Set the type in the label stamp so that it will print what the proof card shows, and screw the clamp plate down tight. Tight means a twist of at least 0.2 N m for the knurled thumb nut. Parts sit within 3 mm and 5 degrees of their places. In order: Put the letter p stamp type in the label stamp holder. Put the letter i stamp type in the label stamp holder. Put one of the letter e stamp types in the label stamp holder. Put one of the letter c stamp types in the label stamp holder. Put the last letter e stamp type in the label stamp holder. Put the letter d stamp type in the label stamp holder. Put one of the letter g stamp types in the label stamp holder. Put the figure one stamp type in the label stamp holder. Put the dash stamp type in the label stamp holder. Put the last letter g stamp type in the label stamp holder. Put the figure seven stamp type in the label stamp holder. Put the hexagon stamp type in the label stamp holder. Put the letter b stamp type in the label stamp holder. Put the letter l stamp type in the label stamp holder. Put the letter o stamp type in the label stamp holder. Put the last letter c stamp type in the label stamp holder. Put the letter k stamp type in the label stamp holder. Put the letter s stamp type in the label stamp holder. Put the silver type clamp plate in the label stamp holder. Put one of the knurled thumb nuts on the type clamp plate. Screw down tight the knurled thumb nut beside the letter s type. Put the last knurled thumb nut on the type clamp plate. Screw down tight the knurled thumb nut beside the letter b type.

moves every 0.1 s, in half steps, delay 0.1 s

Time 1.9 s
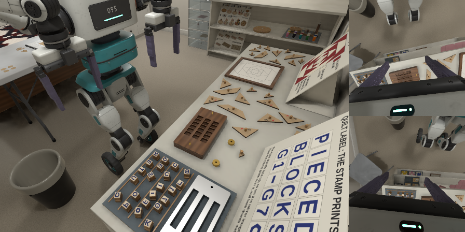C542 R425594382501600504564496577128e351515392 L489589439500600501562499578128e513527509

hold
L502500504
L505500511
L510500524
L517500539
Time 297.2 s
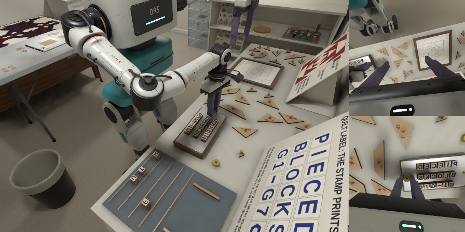C542 R537643413498600496420496440025e481578365 L572589482500600501563499578128e565544551

R500498500500600500500
R500498500500598500500
R499498502500594500500
R499498502500578500500
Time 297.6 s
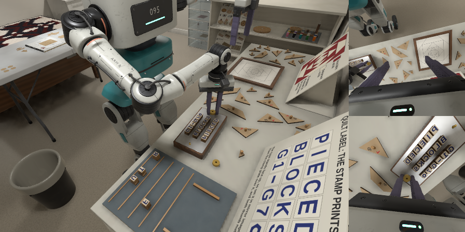C542 R537643414496600499401496511025e480582366 L572589482500600501563499578128e565544551

R499498502500556500500e498518510
R500498500500530500500
hold
hold
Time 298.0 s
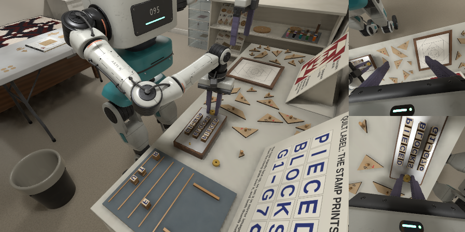C542 R537643414496600500411496545025e479586368 L572589482500600501563499578128e565544551

hold
hold
R500496500
hold
hold
R500496500500500500514
R500496500500500500507
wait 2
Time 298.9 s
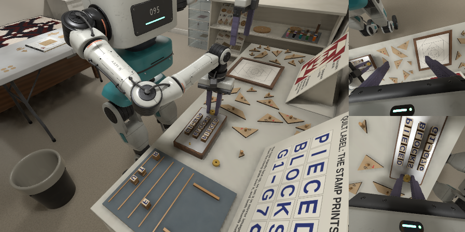C542 R537643414496600500411496545032e479586368 L572589482500600501563499578128e565544551

hold
hold
R500502500499492502500
R500502500500478500500
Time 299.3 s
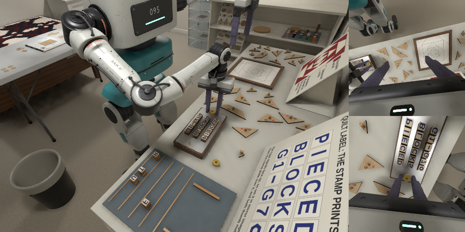C542 R537643414496600500410496544032e479585368 L572589482500600501563499578128e565544551

R500500500500452500500
R500500500500422500500
R500500500500404500500
R498500499500400500500
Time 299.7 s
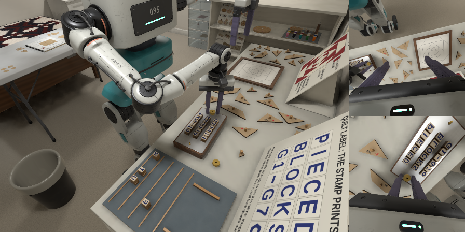C542 R537643414496600498400496500032e480583367 L572589482500600501563499578128e565544551

R500500500500400500500
R500500500500400500500
R500500500500398500500
R500500500502398501500
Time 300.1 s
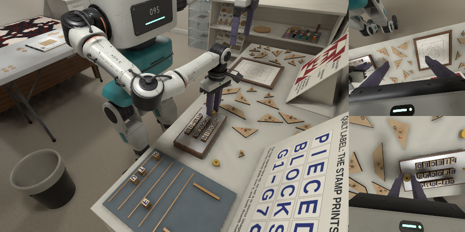C542 R537643412498600495429496430032e481578365 L572589482500600501563499578128e565544551

R500498500500400500500
R500500500500400500500
R500500500500398500500
R500500500502398501500
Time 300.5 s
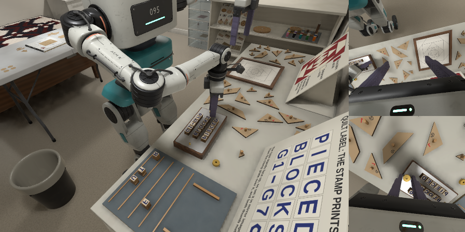C542 R538643412502600495499495400032e482573364 L572589482500600501563499578128e565544551

R501500498500398500500
R500500500500400500500
R500500500500400500500
R502500501502398501500
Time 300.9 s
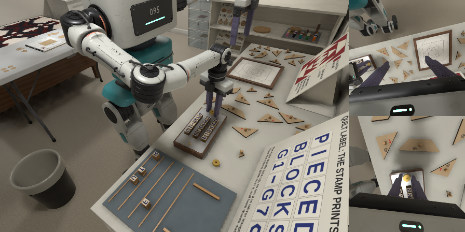C542 R540643413504600498570495429032e483569363 L572589482500600501563499578128e565544551

R500500500502398501500
R500498500500400500500
R499500502500400500500
R502500501500398500500
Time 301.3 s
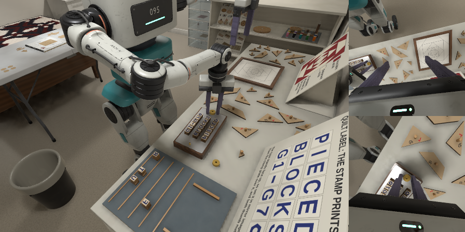C542 R540643414504600502600496499032e484566363 L572589482500600501563499578128e565544551

R503500500500398500500
R500500500500400500500
R499500502500400500500
R500500500500398500500
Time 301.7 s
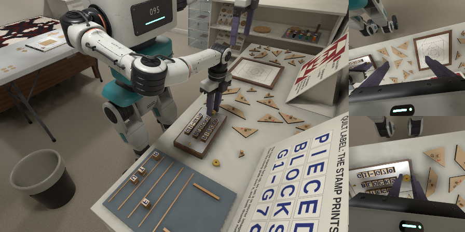C542 R539643415502600504572496570032e485563363 L572589482500600501563499578128e565544551

R500500500500398500500
R498500499500400500500
R500500500500400500500
R501500498500398500500
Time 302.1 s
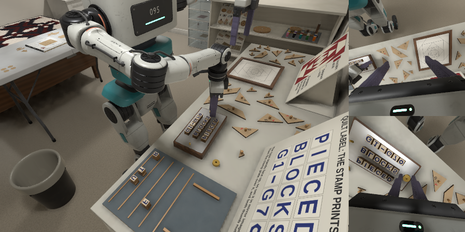C542 R538643415499600504502496600032e485561362 L572589482500600501563499578128e565544551

R500500500500414500500
R500498500500442500500
R500498500500466500500
R500500500
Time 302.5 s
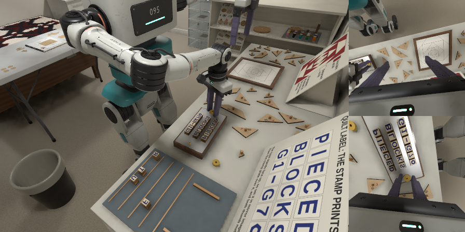C542 R538643415496600503448496585032e485560362 L572589482500600501563499578128e565544551

hold
R500500500500500500478
hold
hold
hold
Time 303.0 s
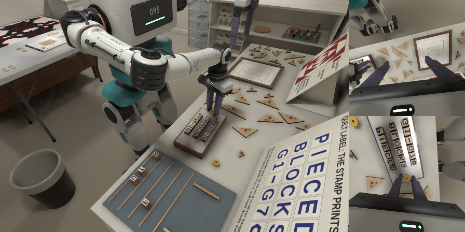C542 R537643415496600503445496583027e485560362 L572589482500600501563499578128e565544551

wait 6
R500502500
hold
hold
R500502500500520500500
R500502500500542500500
R500502500500564500500
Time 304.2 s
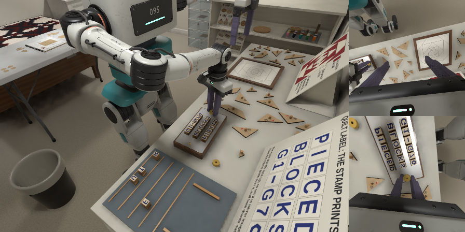C542 R538643415497600503450496587025e485560362 L572589482500600501563499578128e565544551

R498502499500582500500
R498502499500588500500
R498502499499590502500
R500502500499590502500e499516502
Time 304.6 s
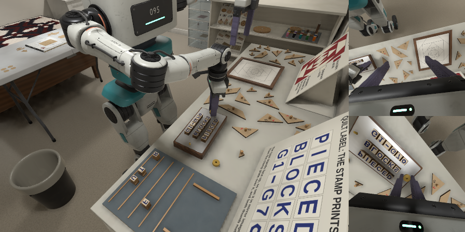C542 R538643415499600504506496600025e485561362 L572589482500600501563499578128e565544551

R499502502500590500500
R499502502500590500500
R499502502502590501500
R499502502502590501500
